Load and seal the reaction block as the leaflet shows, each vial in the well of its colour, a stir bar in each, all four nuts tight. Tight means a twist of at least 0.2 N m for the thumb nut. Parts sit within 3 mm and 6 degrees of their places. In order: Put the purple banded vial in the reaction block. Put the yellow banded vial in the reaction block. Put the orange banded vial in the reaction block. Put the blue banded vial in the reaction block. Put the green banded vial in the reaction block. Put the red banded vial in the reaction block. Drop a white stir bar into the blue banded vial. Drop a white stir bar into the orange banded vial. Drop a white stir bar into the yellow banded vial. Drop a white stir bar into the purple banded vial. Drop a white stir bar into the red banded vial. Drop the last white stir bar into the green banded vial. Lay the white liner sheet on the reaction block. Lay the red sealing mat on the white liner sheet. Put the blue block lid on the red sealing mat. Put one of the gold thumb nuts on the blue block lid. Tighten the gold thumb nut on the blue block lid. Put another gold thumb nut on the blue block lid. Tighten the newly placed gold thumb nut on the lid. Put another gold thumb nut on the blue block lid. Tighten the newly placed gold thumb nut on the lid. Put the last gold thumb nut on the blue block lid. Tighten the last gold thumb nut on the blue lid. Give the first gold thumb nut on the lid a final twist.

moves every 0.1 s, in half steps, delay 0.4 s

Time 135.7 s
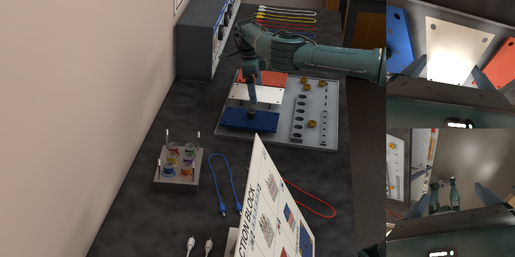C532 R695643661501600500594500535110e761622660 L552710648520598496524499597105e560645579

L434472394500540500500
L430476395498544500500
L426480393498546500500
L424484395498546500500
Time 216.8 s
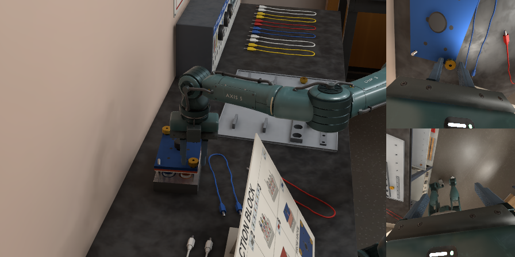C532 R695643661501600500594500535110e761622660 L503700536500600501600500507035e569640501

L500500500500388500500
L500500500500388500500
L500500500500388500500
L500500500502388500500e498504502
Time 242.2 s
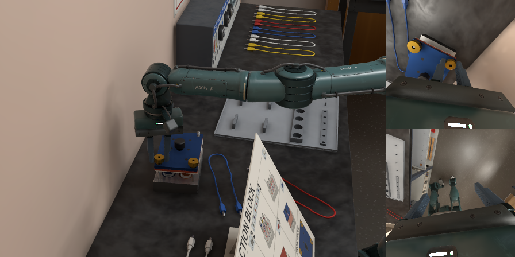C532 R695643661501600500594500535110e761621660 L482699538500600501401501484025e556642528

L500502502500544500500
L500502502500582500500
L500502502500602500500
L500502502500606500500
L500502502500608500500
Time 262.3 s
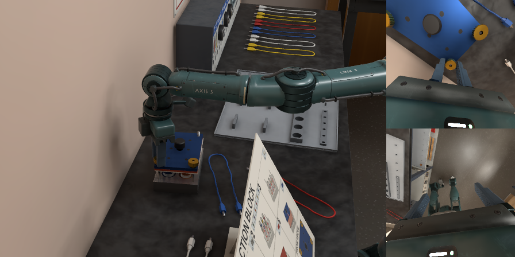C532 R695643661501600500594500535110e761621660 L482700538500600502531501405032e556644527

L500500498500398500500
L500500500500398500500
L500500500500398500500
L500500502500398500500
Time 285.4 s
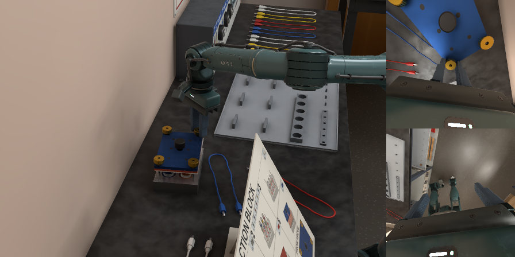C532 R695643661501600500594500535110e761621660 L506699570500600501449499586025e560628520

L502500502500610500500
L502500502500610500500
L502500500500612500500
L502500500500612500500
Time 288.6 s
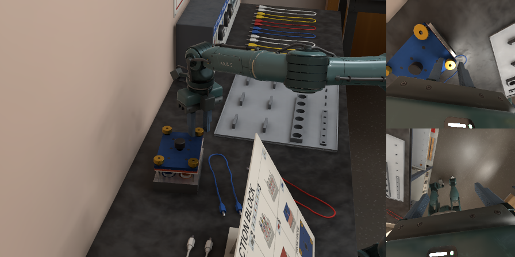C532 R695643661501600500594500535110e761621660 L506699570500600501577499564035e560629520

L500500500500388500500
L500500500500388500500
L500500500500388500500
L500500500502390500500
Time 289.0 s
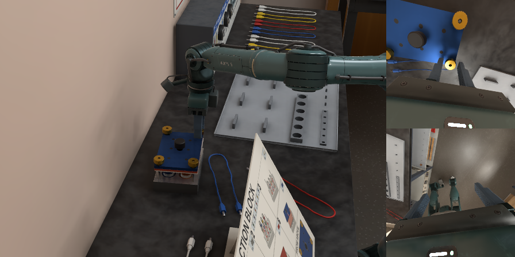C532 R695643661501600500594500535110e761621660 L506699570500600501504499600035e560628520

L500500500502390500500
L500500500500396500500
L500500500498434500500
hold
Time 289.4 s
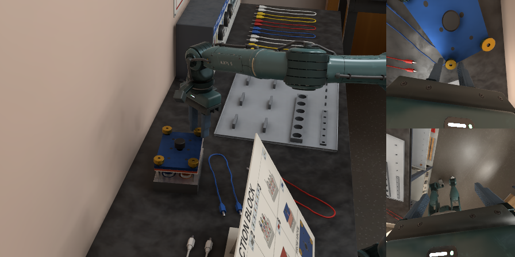C532 R695643661501600500594500535110e761621660 L506700570501600500428500569035e560628521

hold
hold
L500500500502544500484
L500500500502588500500
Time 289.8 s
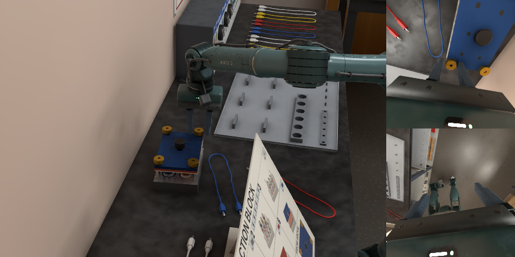C532 R695643661501600500594500535110e761621660 L506699570501600501400501507035e560627521

L500500500500602500500
L502500500500604500500
L502500500500606500500
L500500500500606500500
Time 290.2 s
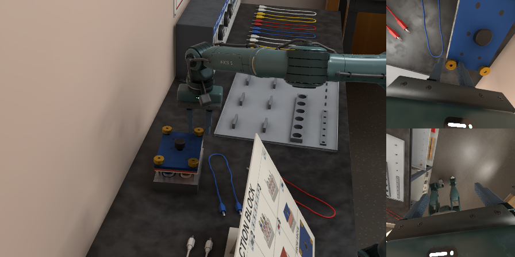C532 R695643661501600500594500535110e761621660 L506699570501600501402501519029e560627521

L500500500500606500500
L500500500500604500500
L500500500500604500500
L500500500500604500500
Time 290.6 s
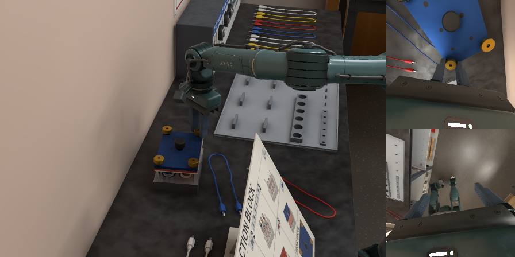C532 R695643661501600500594500535110e761621660 L506699570501600501443499582025e560628520

L500500500500606500500
L500500502500604500500
L500500502500606500500
L500500502500606500500
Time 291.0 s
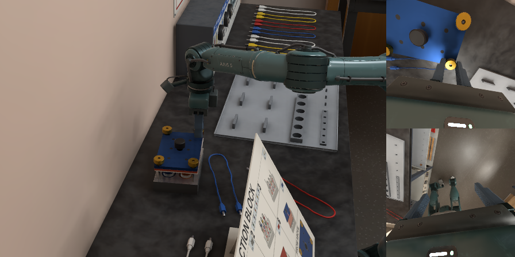C532 R695643661501600500594500535110e761621660 L506699570501600501517499598025e560629520

L500500500500604500500
L500500502500604500500
L502500502500606500500
L502500502502606500500
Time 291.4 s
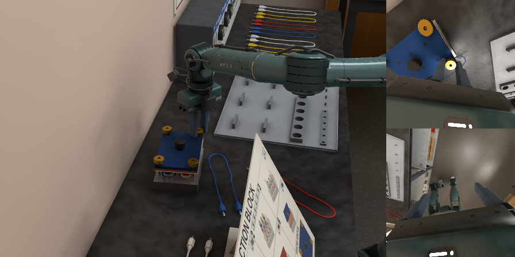C532 R695643661501600500594500535110e761621660 L506700570501600501582499557025e560630520

L502500502502604500500
L502500502500604500500
L502500502500606500500
L502500502500604500500
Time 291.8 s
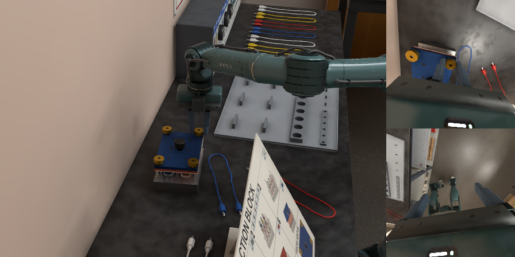C532 R695643661501600500594500535110e761621660 L506700570501600500598499482025e559631520

L502500502500606500500
L502500502500606500500
L502500502500604500500
L502500500500590500500
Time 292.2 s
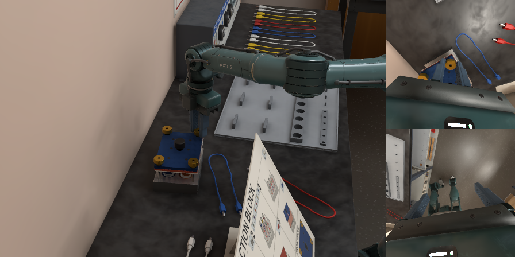C532 R695643661501600500594500535110e761621660 L506700570500600501558500418025e560631519

L502500500500516498500
L502500500500436498515
L502500500500396500510
L500500500500388500500
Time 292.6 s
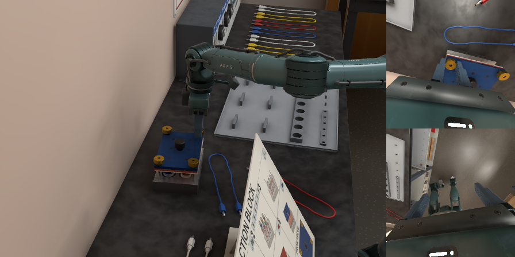C532 R695643661501600500594500535110e761621660 L506700570500600501483501401025e560631519

L500500500500388500500
L500500500500388500500
L500498500500390500500
L500498500500388500500
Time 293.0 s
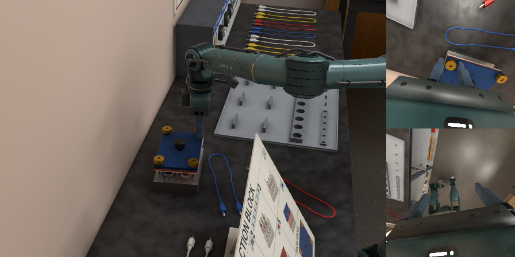C532 R695643661501600500594500535110e761621660 L506700570500600501509501400035e560631519

L500500500500388500500
L500500500500388500500
L500500500500388500500e500490504
L500500500500390500500
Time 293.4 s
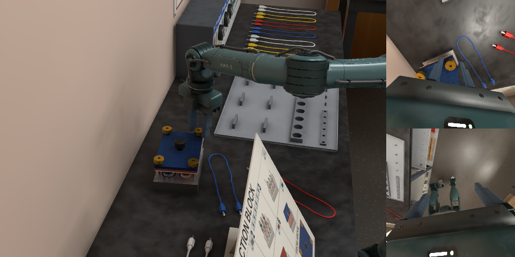C532 R695643661501600500594500535110e761621660 L506700571501600501580500440035e560631519

L500500500500388500500
L500500500500388500500
L500500500500388500500
L500500500500388500500
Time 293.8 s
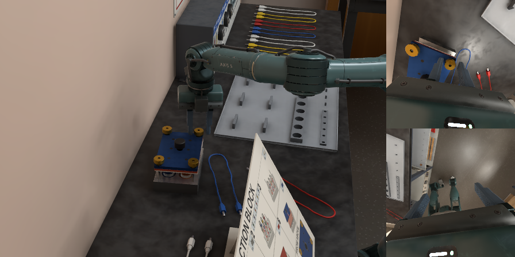C532 R695643661501600500594500535110e761621660 L506700570500600501598499519035e560630520

L500500500502388500500
L500500500502388500500
L500500500500388500500
L500500500500388500500
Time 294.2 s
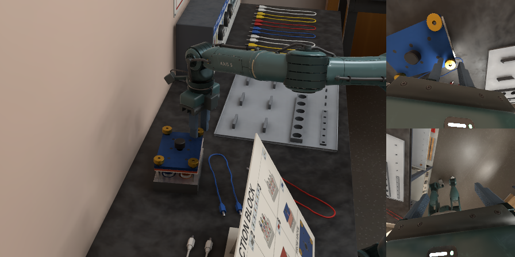C532 R695643661501600500594500535110e761621660 L506700570501600500551499586035e560629520

L500500500500388500500
L500500500500388500500
L500500500500388500500
L500500500500396500500
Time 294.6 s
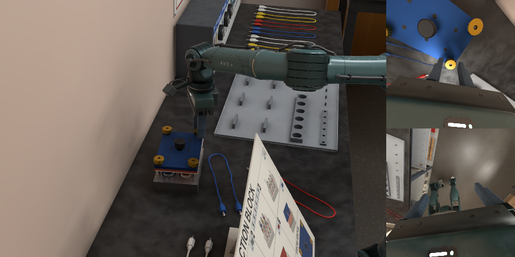C532 R695643661501600500594500535110e761621660 L506700570501600501471499596035e560628520

L500500500500434500500
hold
hold
hold
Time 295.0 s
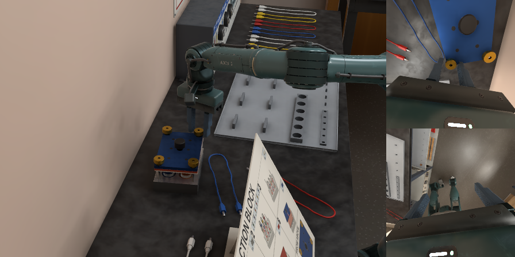C532 R695643661501600500594500535110e761621660 L506700570501600501409500542035e560627521

L500500500500546500477
L500500500500592500500
L500502500500610500500
L502502500500610500500
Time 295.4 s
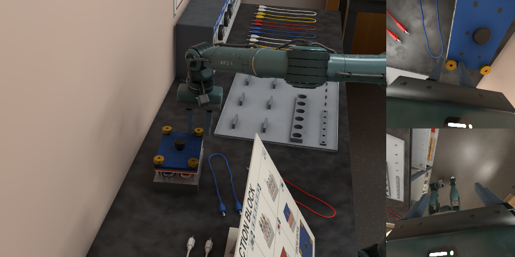C532 R695643661501600500594500535110e761621660 L506700570501600501401501514035e560627521

L500502500500612500500
L500502500500614500500
L500502500500612500500
L500502500500610500500
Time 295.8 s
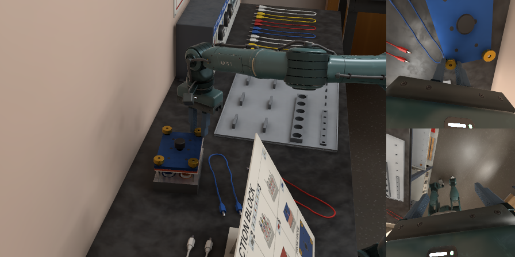C532 R695643661501600500594500535110e761621660 L506699570500600501422500563024e560628520

L500502500500612500500
L500502500500610500500
L500502500500612500500
L500502500500612500500
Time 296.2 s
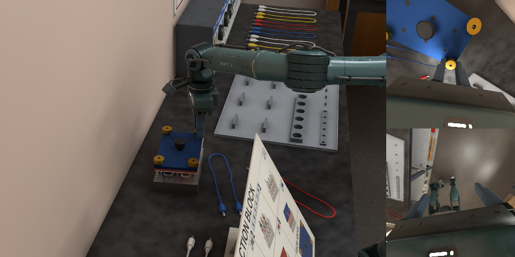C532 R695643661501600500594500535110e761621660 L506700570500600501495499600023e560629520

L500502502500612500500
L500500502500612500500
L500502502500612500500
L500502502500612500500
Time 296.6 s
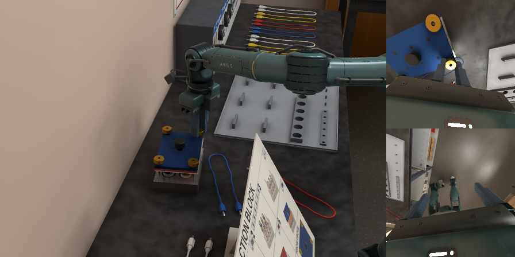C532 R695643661501600500594500535110e761621660 L506700570501600501571499571023e560630520

L500502502500614500500
L502502502500612500500
L502502502500612500500
L502500502500612500500
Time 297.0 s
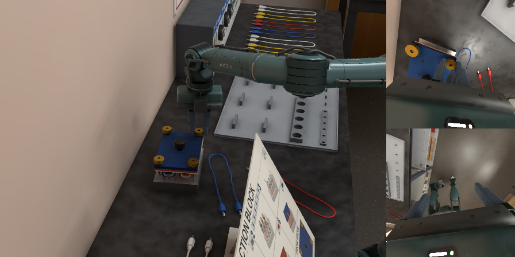C532 R695643661501600500594500535110e761621660 L506700570501600501600499496023e560631519

L502502502500610500500
L502502502500612500500
L502500502500612500500
L502500502500596500515
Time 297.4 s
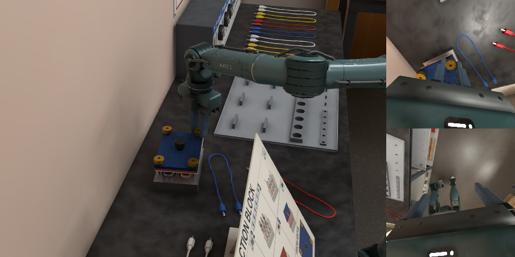C532 R695643661501600500594500535110e761621660 L506700570501600501564500423023e560631519

L502500500500518500512
L502500500500436500500
L500500500500396500500
L498500500500388500500
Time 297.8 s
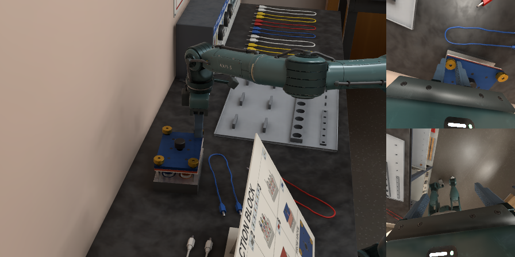C532 R695643661501600500594500535110e761621660 L506700570501600501486501401023e560632519

L498500500500388500500
L500500500500388500500
L500500500500388500500
L500500500500388500500
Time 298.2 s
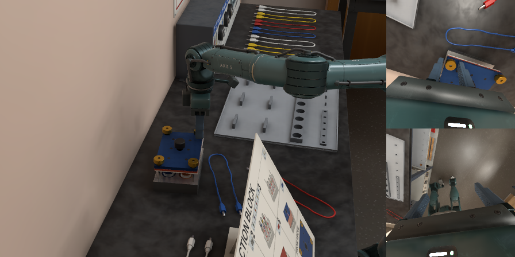C532 R695643661501600500594500535110e761621660 L506700571501600501511501401035e560631519

L500500500500388500500
L500500500500388500500
L500500500500388500500e500488504
L500500500500388500500
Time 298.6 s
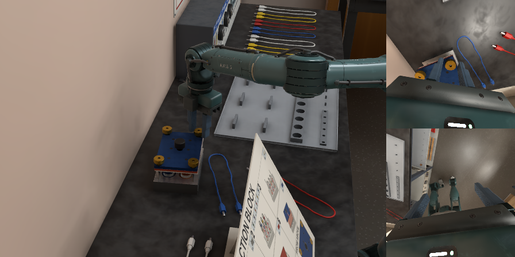C532 R695643661501600500594500535110e761621660 L506700571501600501581500442035e560631519

L500500500500390500500
L500500500500390500500
L500500500500388500500
L500500500500388500500
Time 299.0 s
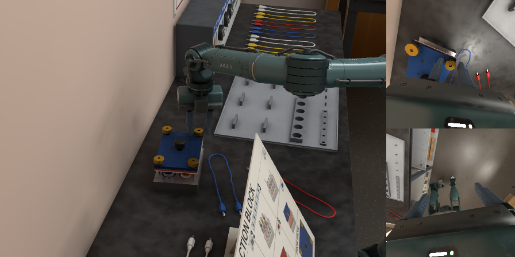C532 R695643661501600500594500535110e761621660 L506700570501600501598499522035e560630520

L502500500500388500500
L500500500500388500500
L500500500500388500500
L500500500502388500500
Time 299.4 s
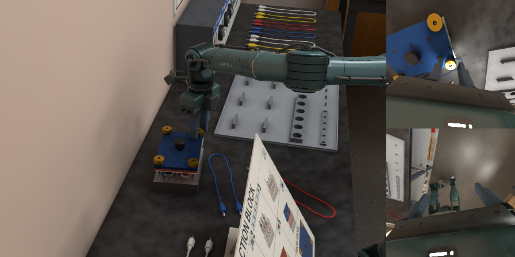C532 R695643661501600500594500535110e761621660 L506700570500600501550499586035e560629520

L500500500502388500500
L500500500500388500500
L500498500500388500500
L500500500500394500500
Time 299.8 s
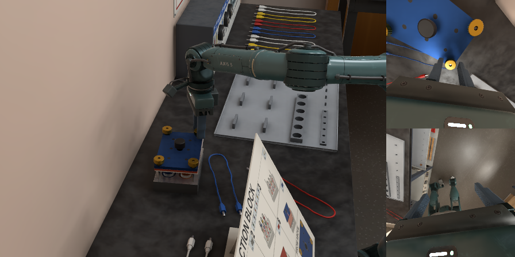C532 R695643661501600500594500535110e761621660 L506700570501600500469500595035e560628520

L500500500500436500500
L500500500500476500500
hold
hold
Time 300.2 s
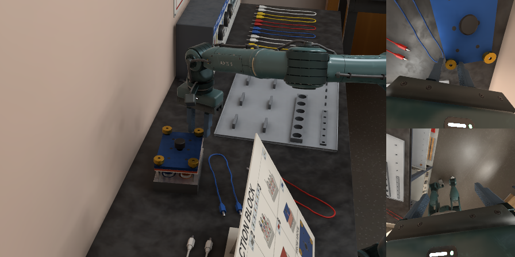C532 R695643661501600500594500535110e761621660 L506700570501600501409500541035e560627521

L500500500500548500477
L500500500500594500500
L500502500500612500500
L500502500500610500500
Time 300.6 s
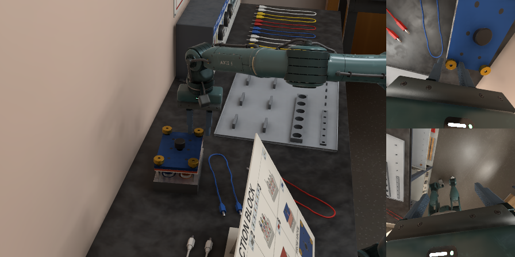C532 R695643661501600500594500535110e761621660 L506700570501600501401500512035e560627521

L500502500500612500500
L500502500500612500500
L500502500500612500500
L500502500500612500500
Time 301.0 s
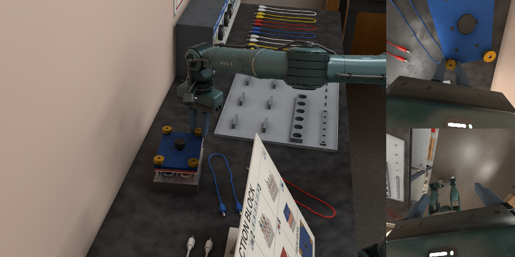C532 R695643661501600500594500535110e761621660 L506700570500600501422500562024e560628520

L500502500500612500500
L500502500500610500500
L500500500500610500500
L500500502500612500500
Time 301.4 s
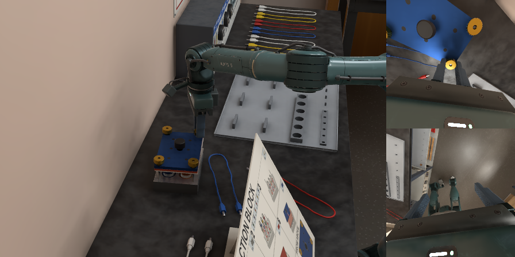C532 R695643661501600500594500535110e761621660 L506700570501600501493499600023e560629520

L500500502500612500500
L500500502500612500500
L500500502500612500500
L500500502500608500500
